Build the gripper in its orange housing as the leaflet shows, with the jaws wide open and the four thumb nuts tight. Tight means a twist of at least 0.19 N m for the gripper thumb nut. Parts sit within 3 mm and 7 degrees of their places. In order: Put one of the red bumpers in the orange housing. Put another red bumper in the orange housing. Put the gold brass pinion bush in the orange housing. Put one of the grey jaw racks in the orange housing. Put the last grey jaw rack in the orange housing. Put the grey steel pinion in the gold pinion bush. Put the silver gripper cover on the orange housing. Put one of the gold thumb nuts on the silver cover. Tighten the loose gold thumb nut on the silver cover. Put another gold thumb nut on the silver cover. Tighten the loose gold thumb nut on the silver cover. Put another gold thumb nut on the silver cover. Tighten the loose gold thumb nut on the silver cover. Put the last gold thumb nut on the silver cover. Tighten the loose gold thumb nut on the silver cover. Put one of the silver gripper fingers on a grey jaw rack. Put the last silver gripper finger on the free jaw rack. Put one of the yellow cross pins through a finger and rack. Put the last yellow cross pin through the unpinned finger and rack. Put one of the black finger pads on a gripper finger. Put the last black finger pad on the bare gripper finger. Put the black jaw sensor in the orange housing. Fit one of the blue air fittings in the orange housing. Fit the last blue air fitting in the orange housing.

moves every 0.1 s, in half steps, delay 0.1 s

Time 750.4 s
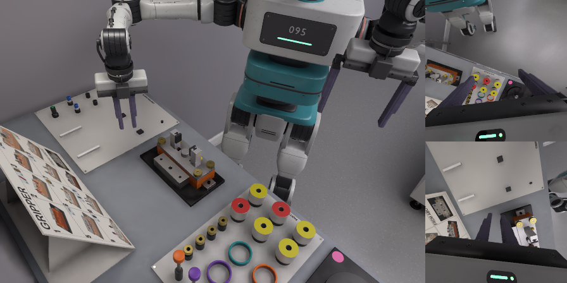C545 R443661423499600500597501526025e437604498 L587612390500600500596500471128e657555413

R402516550500530500500
R402514550501530502500
R401514549501532502500
R402516550501532502500
R402514550500532500500
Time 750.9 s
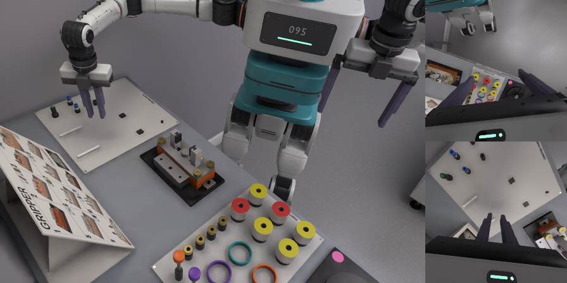C545 R416665437500600500600500496025e437602509 L587612390500600500596500471128e658555413

R401514549500532500500
R401514549501532502500
R401514549501532502500
R401514547501532502500
R406516545501530502500
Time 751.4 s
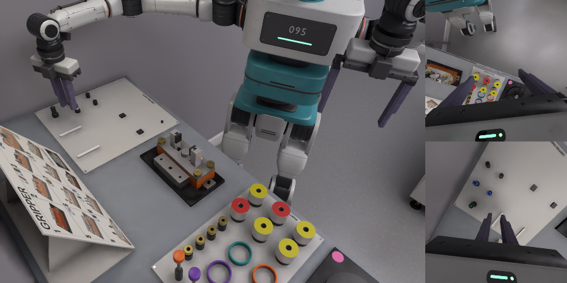C545 R389669451501600500594499466025e437603509 L587612390500600500596500471128e658555413

R430520535501522502500
R458522519501514502500
R475516508501508504500
R485510504
hold
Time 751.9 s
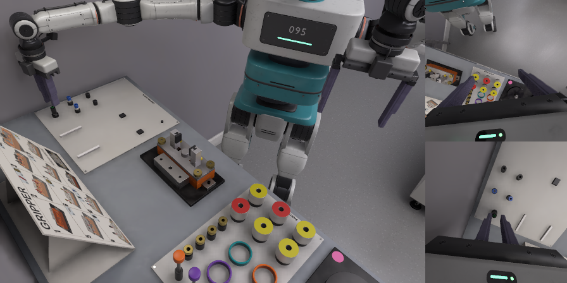C545 R373674460501600500586499449025e437605498 L587612390500600500596500471128e658555413

R496502499
hold
R500500500500502500500
R500500500
hold
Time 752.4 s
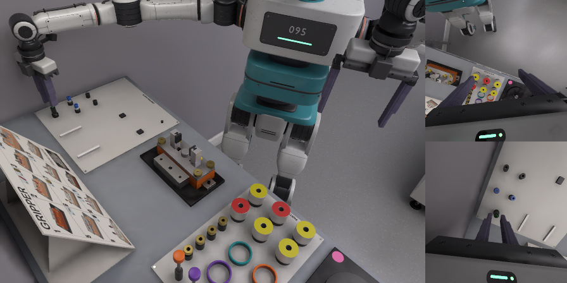C545 R372674460500600500586500449025e437605497 L587612390500600500596500471128e657555413

hold
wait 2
R501522498
R501542498498498501500
R499540498
R500526500500500500500
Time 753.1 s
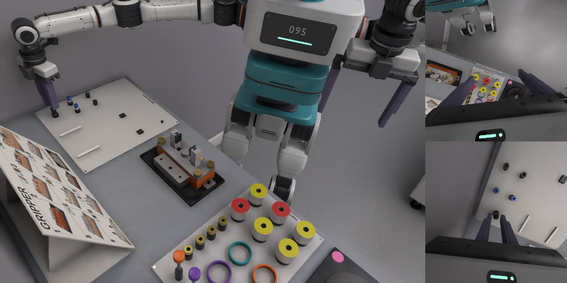C545 R372679459500600500586500449025e437607497 L587612390500600500596500471128e657555413

hold
R500504500
hold
R500500500500500500475
hold
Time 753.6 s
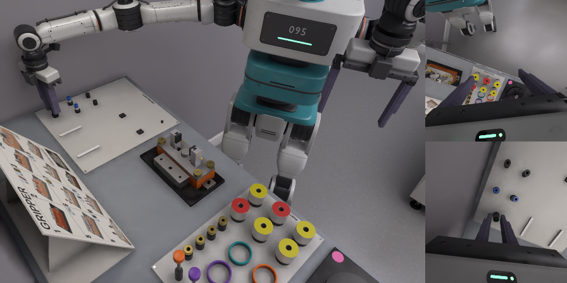C545 R372682459500600500586500449025e438609496 L587612390500600500596500471128e657555413

hold
hold
hold
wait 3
R500478500
R505456497e496476516
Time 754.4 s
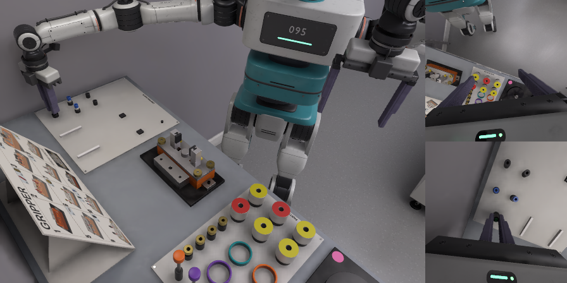C545 R372682459500600500586500449015e438609496 L587612390500600500596500471128e657555413

R531460484
R560478468
R580488458
R591492452
R596494448
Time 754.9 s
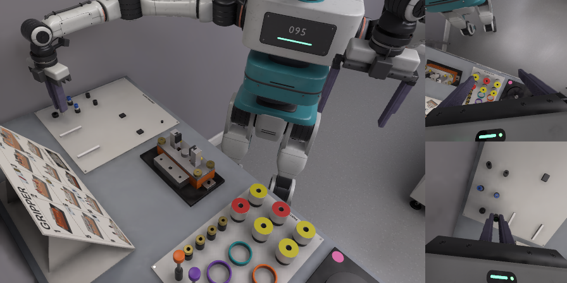C545 R385674452499600500586501449015e437604506 L587612390500600500596500471128e657556413

R598494448
R598494448
R597496446
R597496446
R596494448
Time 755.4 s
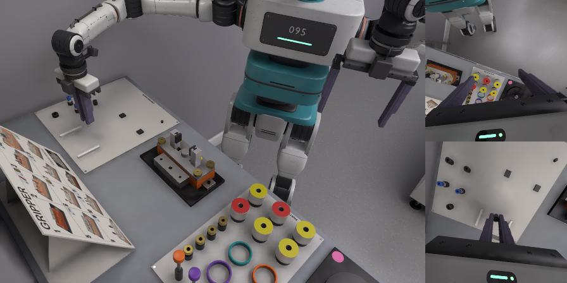C545 R412673438499600500586501449015e437604509 L587612390500600500596500471128e657555413

R596494448e499500471
R596494446
R596494446
R596496448
R595494451
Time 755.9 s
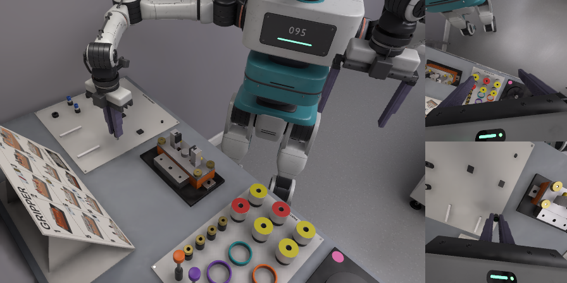C545 R438671423499600500586500449015e437605500 L587612390500600500596500471128e657556413

R594494449
R594494449
R596494448
R596494448498498499500
R594494449e527502429
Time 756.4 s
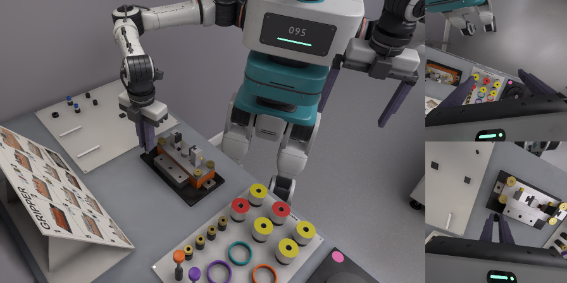C545 R464670409500600500586500449015e440609482 L587612390500600500596500471128e657556413

R574502458
R549512473
R528514487
R514510492
R507504496
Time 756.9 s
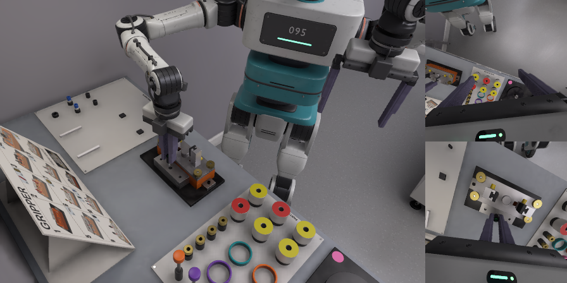C545 R479671401500600499586499449015e446610469 L587612390500600500596500471128e657556413

R504502499
R502502499
hold
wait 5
R499502498
R499504498
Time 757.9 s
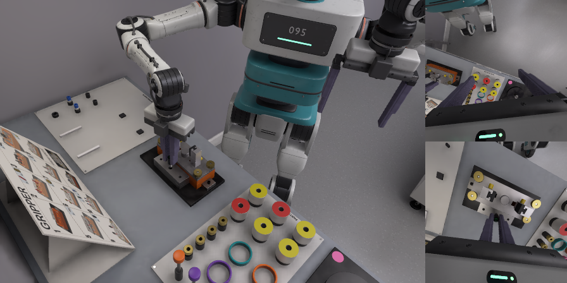C545 R479672400500600499586499450015e446611468 L587612390500600500596500471128e657556413

R499506498
R500506500
R500506500
hold
R499502498
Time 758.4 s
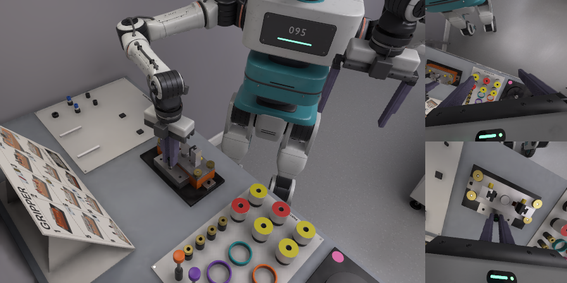C545 R479673400500600499586499450015e446611468 L587612390500600500596500471128e657556413

R499502498
R500508500
R500512500
R500514500
R500512500
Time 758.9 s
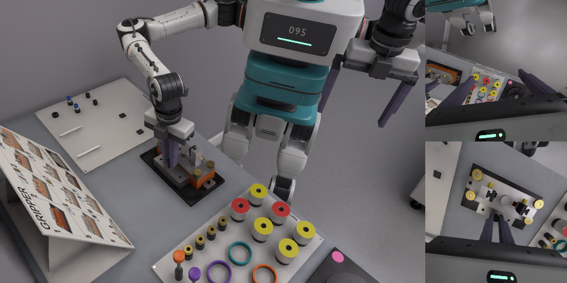C545 R479675400500600499586499450015e447612468 L587612390500600500596500471128e657556413

R500508500
hold
hold
R500508500
R500514500
R500518500
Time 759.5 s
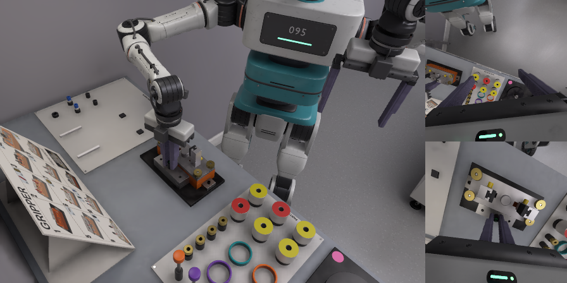C545 R479677400500600499586499449015e447613468 L587612390500600500596500471128e657556413

R500524500
R500526500502500499500
R500526500
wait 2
R500518500
R500510500
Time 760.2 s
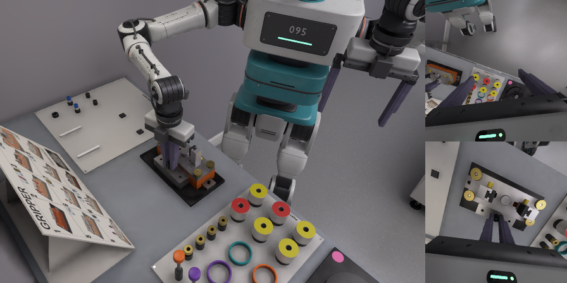C545 R479677400500600499586500449015e447613468 L587612390500600500596500471128e657556413

R500504500
R500498500
R500496500
R500494500
R500492500
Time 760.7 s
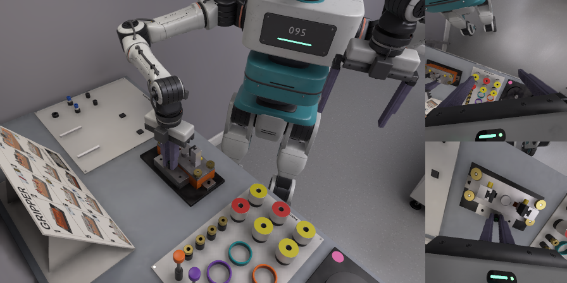C545 R479677400500600499586500449015e447613468 L587612390500600500596500471128e657556413

hold
hold
R500492500500500500510
R500492500500500500508
hold
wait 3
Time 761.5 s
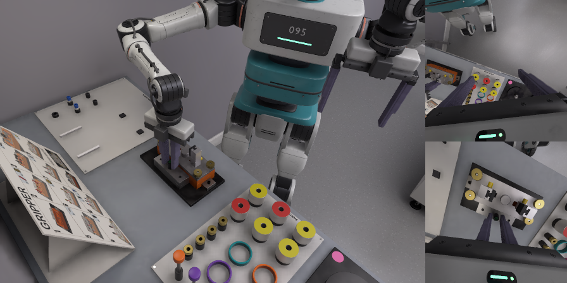C545 R479675400500600499586499449023e447612468 L587612390500600500596500471128e657556413

hold
hold
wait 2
R500482500
R497462503
R481458515
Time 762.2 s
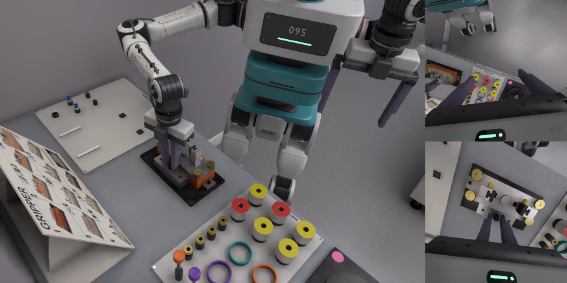C545 R479674400500600499586500449023e447612468 L587612390500600500596500471128e657556413

R458468530
R437486545e471484561
R424500557e468486576
R417506561e472490582
R417508561e479494578
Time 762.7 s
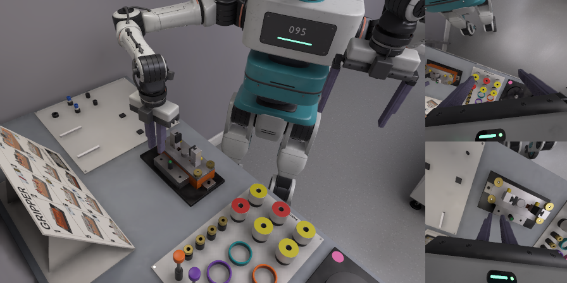C545 R467668409500600499586499449023e441608480 L587612390500600500596500471128e657555413

R417506561502502499500e484492574
R417506561e488488573
R417506561e492486572
R417506561
R419506560
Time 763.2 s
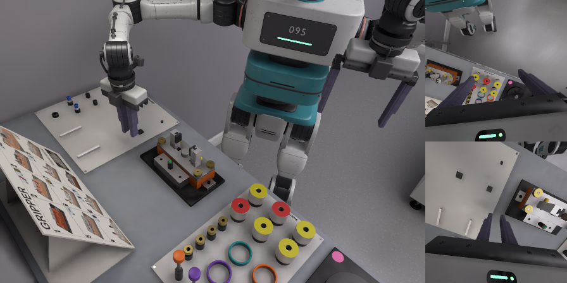C545 R444670426501600499586499449023e437605501 L587612390500600500596500471128e657556413

R417506561
R417506561
R417506561
R417506561
R417504561
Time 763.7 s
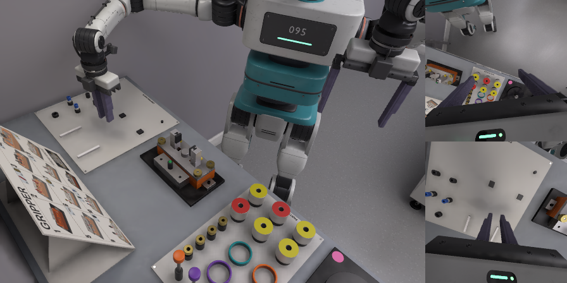C545 R421671443501600499586499449023e438602517 L587612390500600500596500471128e657555413

R417504561
R419506560
R419506560
R422508558
R441512542
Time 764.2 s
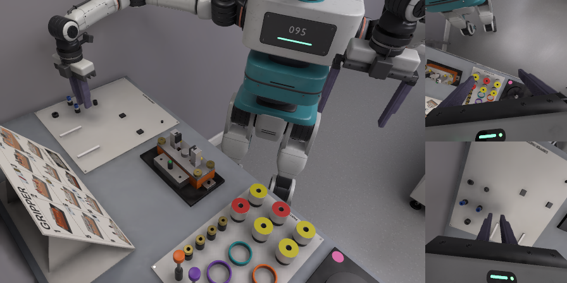C545 R399673460501600499586499449023e439600523 L587612390500600500596500471128e657555413

R463518526
R481516513
R489510507
R495504503501500502500
hold
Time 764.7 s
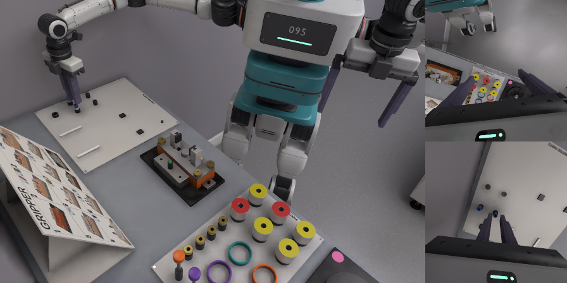C545 R389676467501600500586499449023e439600523 L587612390500600500596500471128e657555413

hold
hold
hold
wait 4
R500518500
R500534500
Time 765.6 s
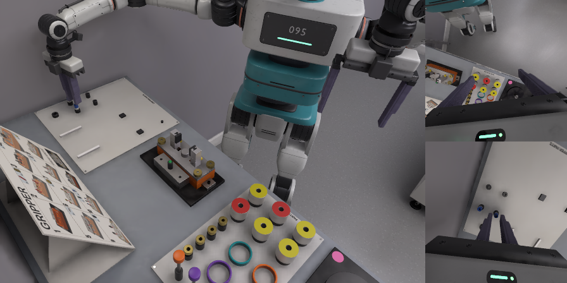C545 R389677467500600500586500449023e439600523 L587612390500600500596500471128e657555413

R500532500
R499518498
R499508498
hold
hold
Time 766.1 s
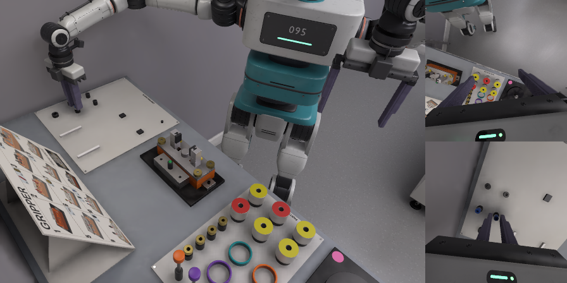C545 R389683467500600500586500449023e439601522 L587612390500600500596500471128e657555413

R500500500500500500478
hold
hold
hold
hold
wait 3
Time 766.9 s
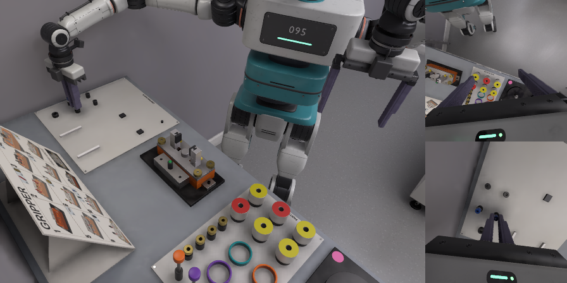C545 R389683467500600500586500449013e439601522 L587612390500600500596500471128e657555413

R500478500
R504452499
R514432490
R529428478
R555450459
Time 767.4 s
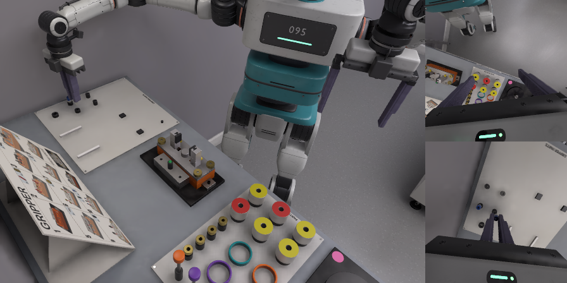C545 R391672466500600499586500449012e439599524 L587612390500600500596500471128e657555413

R576480443
R586494434
R588496434
R586496434
R586496434
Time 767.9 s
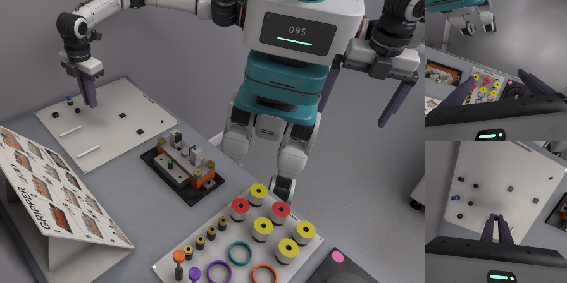C545 R412666450499600500586501449012e438600521 L587612390500600500596500471128e657555413

R586494434e492510454
R588494434e493508448
R587494436e496508443
R586496434e498510436
R586496434
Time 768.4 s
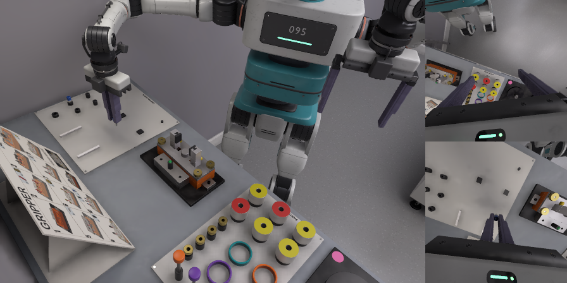C545 R435665432499600500586500449012e437603508 L587612390500600500596500471128e657555413

R587494436
R586494434
R586494434
R586494434
R586494434
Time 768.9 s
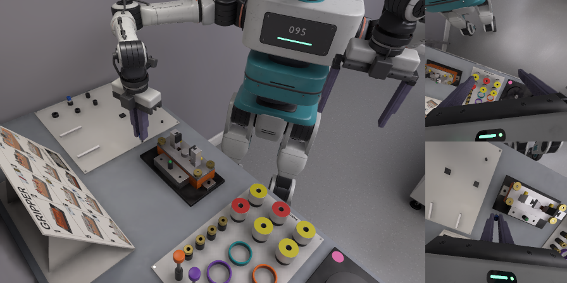C545 R459663413500600500586500449012e439606487 L587612390500600500596500471128e657555413

R586494434
R587498436e538496416
R583510439e542502423
R574520443e543508433
R548534463
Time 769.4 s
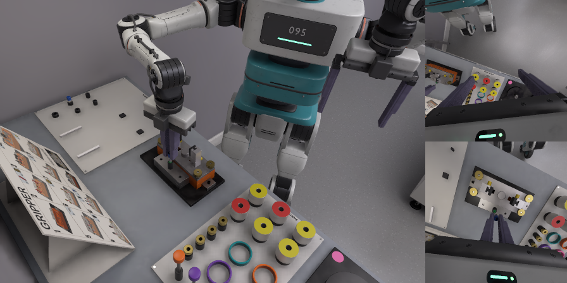C545 R482664396500600500586500449012e448607464 L587612390500600500596500471128e657556413

R522540482
R507534494
R503520497
R502510499
R502504499
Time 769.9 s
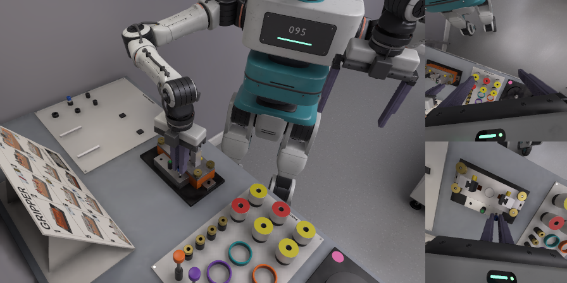C545 R487672392500600500586500449012e453611458 L587612390500600500596500471128e657555413

hold
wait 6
R500502500
R500506500
R500508500
R500508500
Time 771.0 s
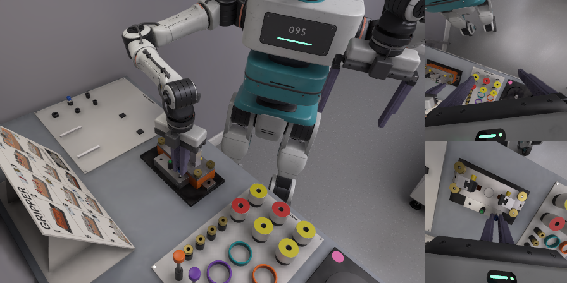C545 R487673392500600500586500449012e453612459 L587612390500600500596500471128e657556413

R500506500
hold
R498502501
R498504499
R500508500
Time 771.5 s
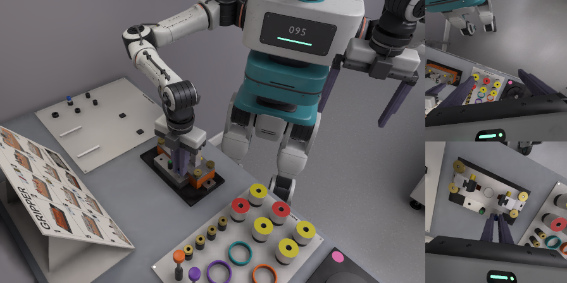C545 R487674392500600500586500449012e453612459 L587612390500600500596500471128e657556413

R500512500501500502500
R500514500
R500512500
R500508500
hold
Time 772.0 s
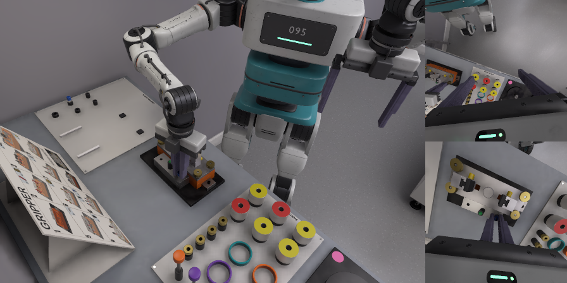C545 R487677392499600500586501449012e453613458 L587612390500600500596500471128e657556413

hold
R500508500
R500514500
R500518500
R500524500
R500526500
R501528502
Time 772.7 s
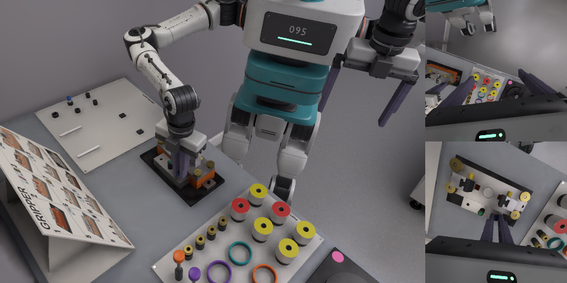C545 R487677392499600499586500449012e453614458 L587612390500600500596500471128e657555413

hold
hold
R500518500
R500510500
R500504500
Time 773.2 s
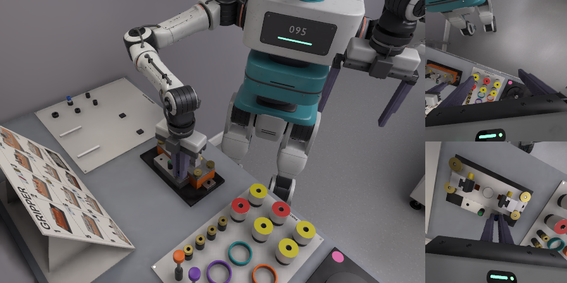C545 R487677392499600499586500449012e453614459 L587612390500600500596500471128e657556413

R500498500
R500496500
R500494500
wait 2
R500494500500500500510
R500492500500500500508
hold
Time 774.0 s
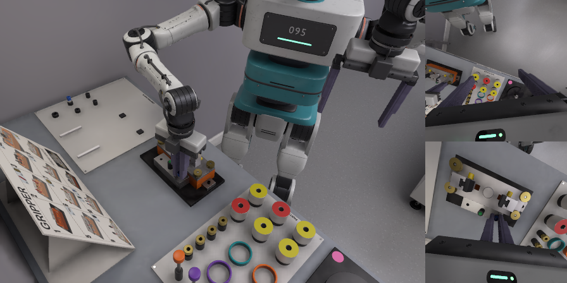C545 R487677392499600500586500449012e453614459 L587612390500600500596500471128e657555413

hold
R501502502502500499500
hold
R501502502
hold
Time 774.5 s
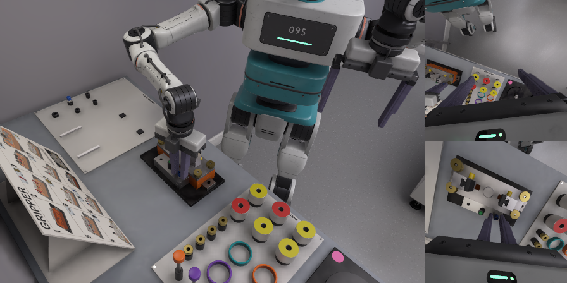C545 R487676392500600500586500449020e453613458 L587612390500600500596500471128e657555413

hold
hold
R500480500
R497460503500502500503
R479458516500508500500
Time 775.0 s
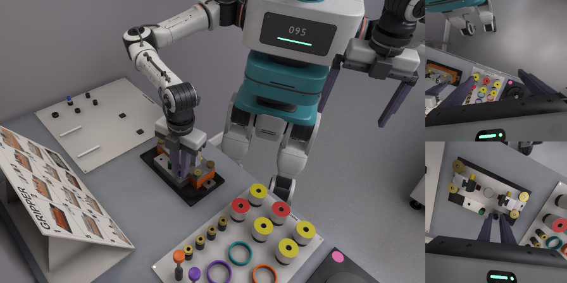C545 R487673392500600500586500449020e453613458 L587612390500600500596500471128e657556413

R457472534500514500500
R436486550500522500500
R424498559500526500500e457490573
R417504563502528499500e459490581
R418506565502528499500e465492581
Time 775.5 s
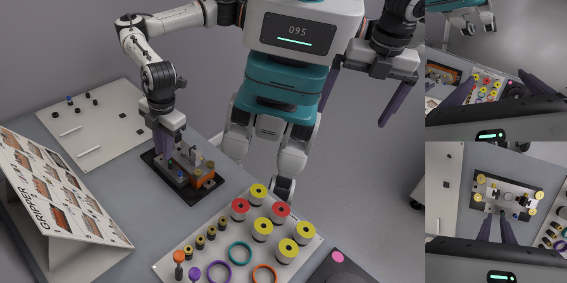C545 R472668404499600499575500434023e445610471 L587612390500600500596500471128e657556413

R418506567502528499500e470490584
R418504565500528500500
R417504563500530500500
R418506565502530499500
R418506565500528500500
